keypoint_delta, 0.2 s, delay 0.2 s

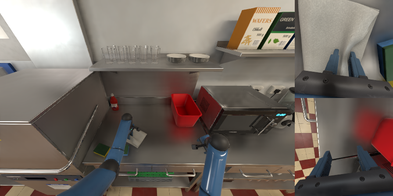R 362 626 344, 16 90 41, -33 -34 88, 66. L -149 757 501, 0 100 0, -49 0 -87, 28. Camera 773, 0 58 82, 100 0 0

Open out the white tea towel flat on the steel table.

R500500500 L504500508508501515491501485
